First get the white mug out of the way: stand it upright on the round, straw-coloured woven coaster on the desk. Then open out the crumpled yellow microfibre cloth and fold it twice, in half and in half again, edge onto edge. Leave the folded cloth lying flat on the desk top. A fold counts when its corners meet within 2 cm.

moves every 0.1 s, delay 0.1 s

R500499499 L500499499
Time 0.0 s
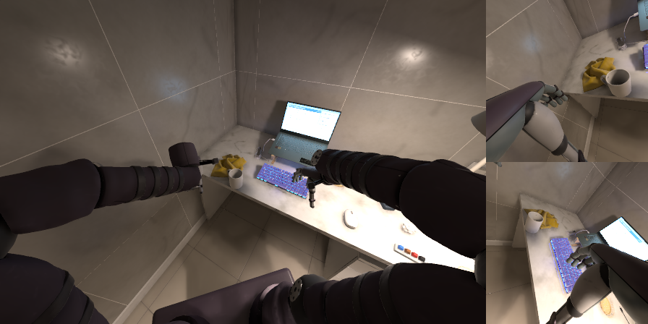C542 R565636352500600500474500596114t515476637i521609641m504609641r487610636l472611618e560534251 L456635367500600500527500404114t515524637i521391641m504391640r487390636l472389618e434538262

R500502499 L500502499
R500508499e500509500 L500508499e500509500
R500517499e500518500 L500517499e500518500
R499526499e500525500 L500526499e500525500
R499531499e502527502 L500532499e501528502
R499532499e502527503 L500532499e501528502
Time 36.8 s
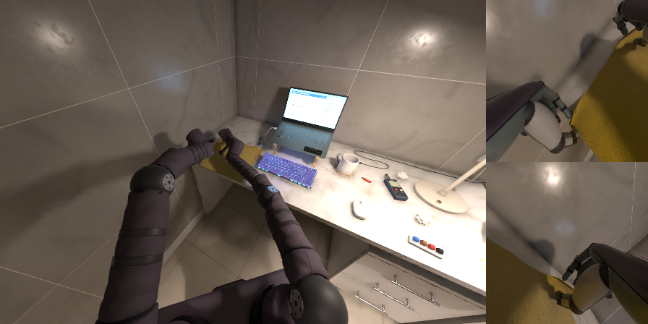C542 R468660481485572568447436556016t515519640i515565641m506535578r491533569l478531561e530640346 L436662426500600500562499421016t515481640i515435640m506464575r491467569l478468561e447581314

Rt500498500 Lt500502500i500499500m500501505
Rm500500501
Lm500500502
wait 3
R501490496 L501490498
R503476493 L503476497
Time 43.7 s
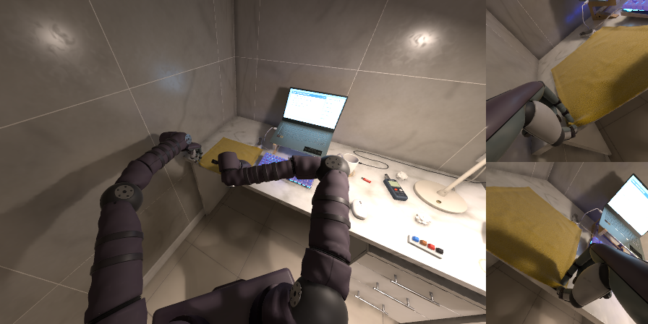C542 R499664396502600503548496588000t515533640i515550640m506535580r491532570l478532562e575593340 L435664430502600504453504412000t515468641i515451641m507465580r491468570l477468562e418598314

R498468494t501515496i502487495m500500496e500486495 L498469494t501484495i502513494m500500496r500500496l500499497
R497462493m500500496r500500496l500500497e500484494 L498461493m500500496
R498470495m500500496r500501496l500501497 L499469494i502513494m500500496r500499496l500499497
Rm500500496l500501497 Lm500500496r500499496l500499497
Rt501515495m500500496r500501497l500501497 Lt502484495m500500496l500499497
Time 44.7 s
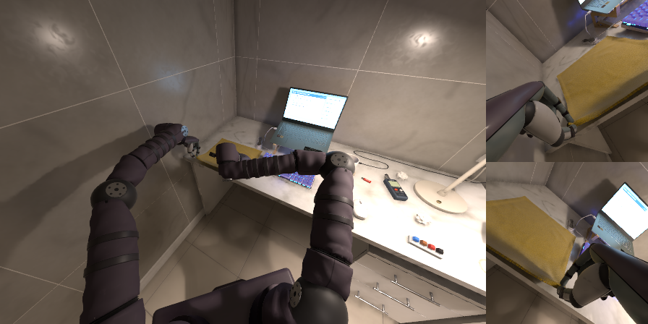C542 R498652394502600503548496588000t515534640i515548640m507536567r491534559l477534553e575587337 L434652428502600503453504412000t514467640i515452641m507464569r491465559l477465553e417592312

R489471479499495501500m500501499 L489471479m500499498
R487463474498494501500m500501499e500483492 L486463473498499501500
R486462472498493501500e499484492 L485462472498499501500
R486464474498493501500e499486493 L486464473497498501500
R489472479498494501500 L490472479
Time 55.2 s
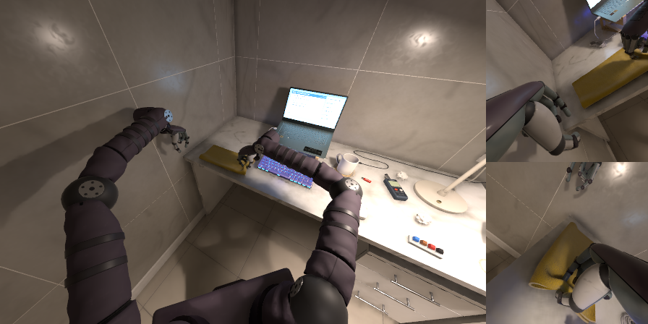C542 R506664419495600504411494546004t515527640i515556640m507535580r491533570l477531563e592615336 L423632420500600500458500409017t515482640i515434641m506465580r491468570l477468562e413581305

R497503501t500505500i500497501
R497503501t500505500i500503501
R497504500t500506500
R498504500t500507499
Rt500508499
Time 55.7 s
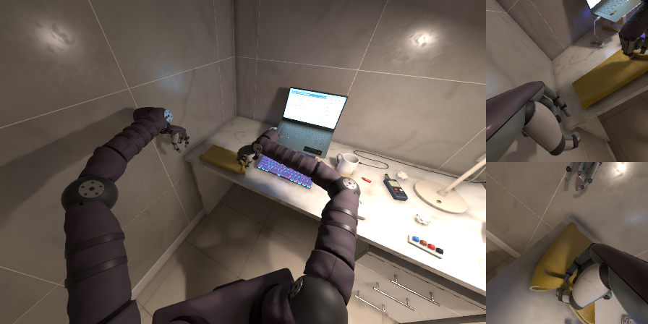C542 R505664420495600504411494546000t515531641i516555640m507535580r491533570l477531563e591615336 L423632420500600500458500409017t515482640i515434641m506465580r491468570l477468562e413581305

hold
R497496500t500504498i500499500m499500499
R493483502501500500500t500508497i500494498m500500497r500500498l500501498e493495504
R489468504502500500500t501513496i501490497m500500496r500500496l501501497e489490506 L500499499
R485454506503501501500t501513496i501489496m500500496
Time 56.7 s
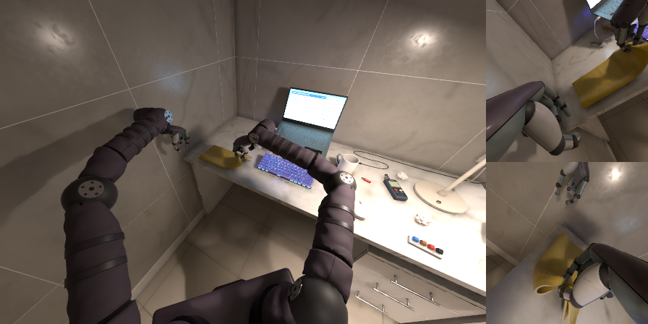C542 R499649422494600507412492547000t515536639i515555640m507535572r491534563l478533557e586609338 L423633420500600500458500409017t515482640i515434641m506465580r491468570l477468562e413581305

R500499499m500500496r500501497l499501497
Rm500501497r500501497l499501497
Rr500501498
Rm500502498r500502498l500501499
R498497500
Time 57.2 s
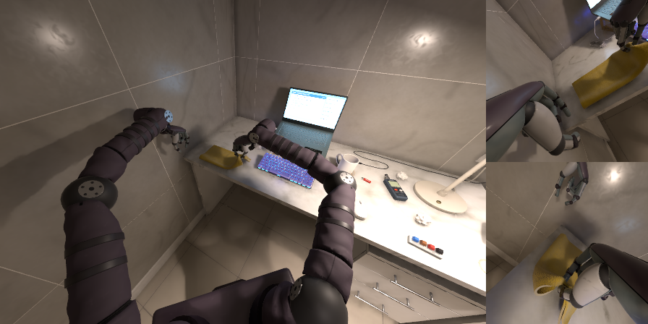C542 R499649422494600507412491546000t515536639i515555640m507536567r491535558l477535552e587609338 L423633420500600500458500409017t515482640i515434641m506465580r491468570l477468562e413581305

R488489505501500500500
R477480511502500500500
R466474516503500501500
R461472519503501501500e458494516
R456475521503501502500
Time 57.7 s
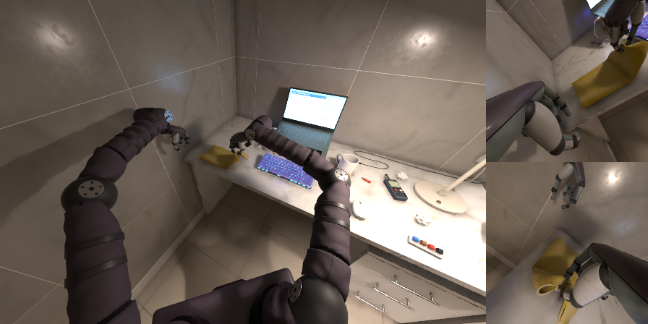C542 R492644426493599509412490546000t515536639i515555640m507538565r491537557l477535552e577606342 L423633420500600500458500409017t515482640i515434641m506465580r491468570l477468562e413581305

R453480522504501502500
R451488523504501502500
R450495524504501501500
R450504524504501501500
R452513524504501502500
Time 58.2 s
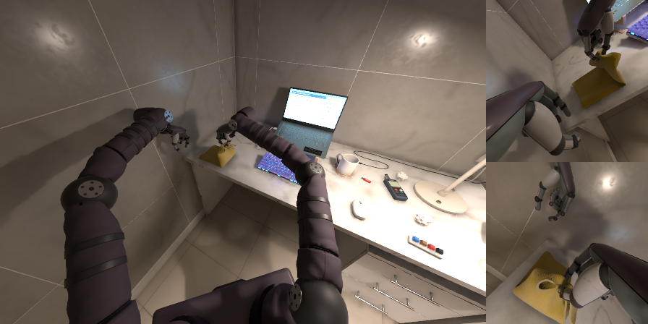C542 R473638436491599513413486547000t514536639i515555640m507538565r491537557l477535552e555605347 L423633420500600500458500409017t515482640i515434641m506465580r491468570l477468562e413581305

R455522522505501502500
R460531520505501502500e449521502
R467538516e456525500
R474543512504501502500e467527500 Le502503503
R481540508
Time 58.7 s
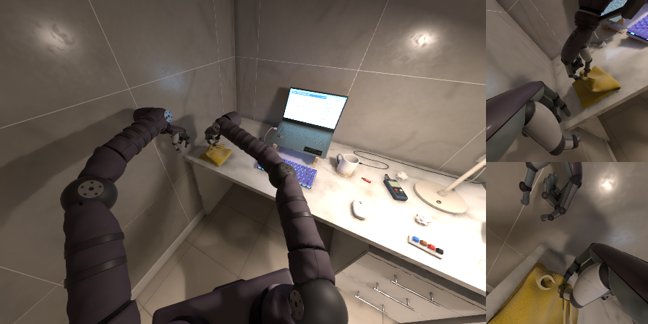C542 R456649445489598517414482547000t514536639i515555640m507538565r491537557l477535552e535613348 L423633420500600500458500409017t515482640i515434641m506465580r491468570l477468562e413581304

R487533505503500501500
R493520503
hold
hold
hold
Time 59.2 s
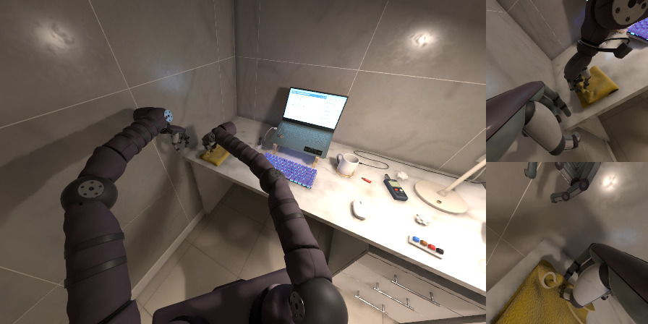C542 R451659447488597520414480547000t514536639i515555640m507538565r491537557l477535552e531617348 L423632420500600500458500409017t515482640i515434641m506465580r491468570l477468562e414581304

R501499499501501500500
hold
hold
hold
hold
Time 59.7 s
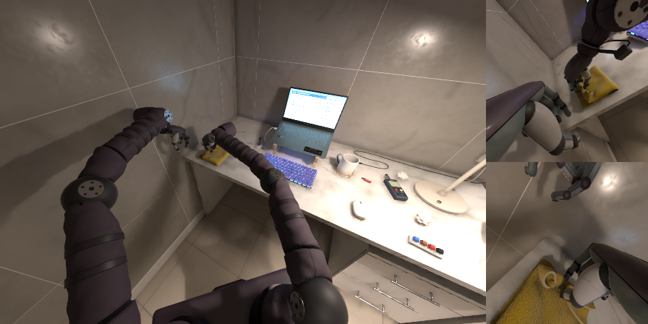C542 R451659447488597521414480547000t514536639i515555640m507538565r491537557l477535552e532617348 L423632420500600500458500409017t515482640i515434641m506465580r491468570l477468562e414581305

R502499497t501507497i501492497m500499502r500499501l500500501
R504499496t501495500i501502499m500499506r500498505l500498505
Rt501482501i500511501m500498511r500497507l501497508
Rt501480501i500514501m500501509r500495509l500499506
Rt500483500i500511501m500500507r500498508l500499505
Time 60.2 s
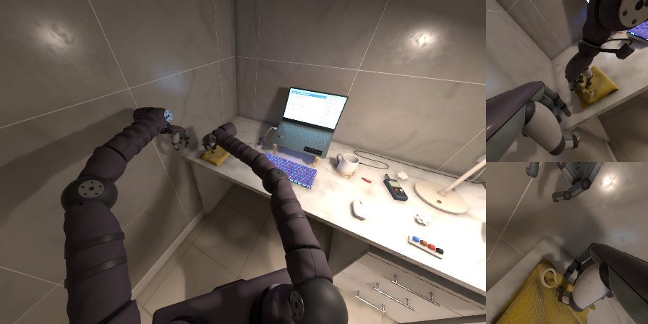C542 R452659447488597521414479547015t515521640i515565641m507536576r491533565l478533560e534617348 L423632420500600500458500409017t515482640i515434641m506465580r491468570l477468562e414581305

Rt500493500m500499504l500499503
Rt500496500i500501500
R500497498
R501486498
R501473497
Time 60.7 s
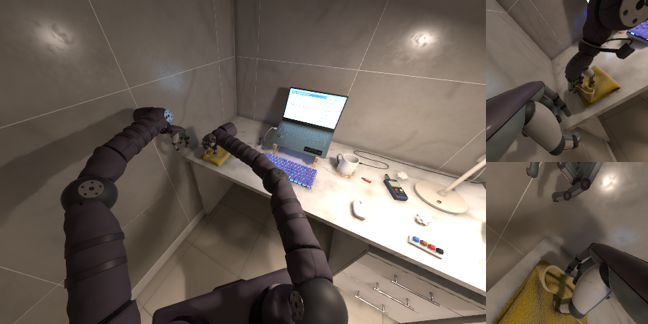C542 R452658447488597521414480547024t515513640i515570641m507535580r491532570l478532562e534616348 L423633420500600500458500409017t515482640i515434641m506465580r491468570l477468562e414581305

R501461492498500499500t499500500
R499456485495500498500t500501500
R497463476491500496500e485479496
R496474471488500494500t500501500e482483495
R497486477490500495500
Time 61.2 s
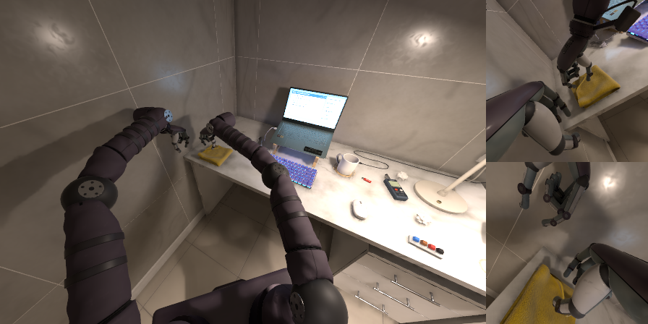C542 R451644440492599513414487549024t515514640i515570641m507535580r491532570l478532562e532608347 L423632420500600500458500409017t515482640i515434641m506465580r491468570l477468562e414581305

R498492486
hold
hold
hold
hold
hold
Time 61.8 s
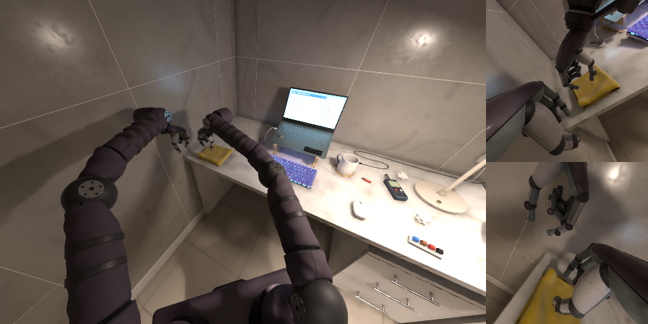C542 R451642437494600508413491549024t515514640i515570641m507535580r491532570l478532562e530606346 L423633420500600500458500409017t515482640i515434641m506465580r491468570l477468562e414581305

R514495499499503500500
R529490501498507499500
R547484503497511499500
R557480504496514498500
R563478505496515498500e541487499
R564477505496516498500e537487498
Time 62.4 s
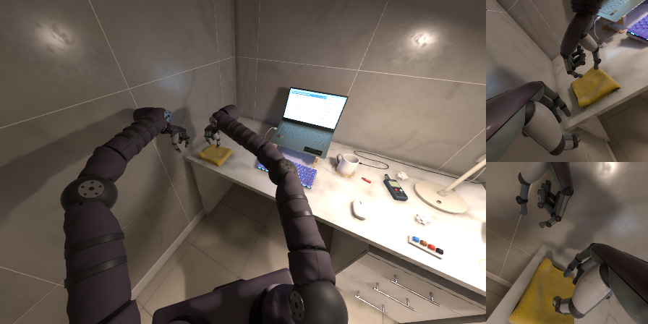C542 R465638438497600505420495560023t515514640i515570641m507535580r491532570l478532562e544602347 L423633420500600500458500409017t515482640i515434641m506465580r491468570l477468562e414581305

R561479505496515498500e532489496
R554481504496513498500e524489496
R537486502497509498500
hold
hold
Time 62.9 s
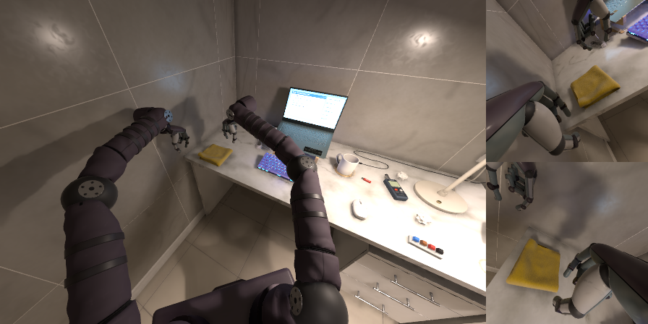C542 R487630440500600500432500573023t515514640i515570641m507535580r491532570l478532562e554598346 L423633420500600500458500409017t515482640i515434641m506465580r491468570l477468562e413581305

hold
hold
hold
hold
hold
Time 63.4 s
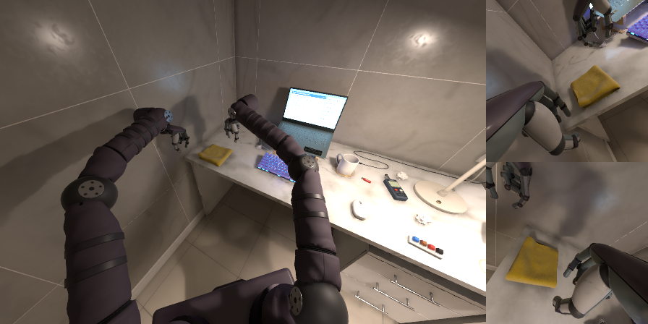C542 R488630440500600500433500574023t515514640i515570641m507535580r491532570l478532562e554598346 L423633420500600500458500409017t515482640i515434641m506465580r491468570l477468562e413581305

hold
hold
hold
hold
hold
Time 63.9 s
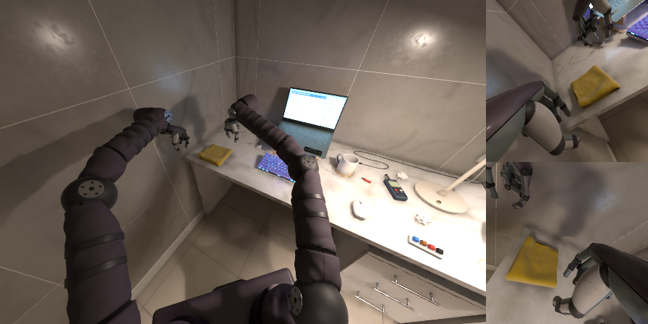C542 R488630440500600500433500574023t515514640i515570641m507535580r491532570l478532562e554598346 L423633420500600500458500409017t515482640i515434641m506465580r491468570l477468562e413581305

done
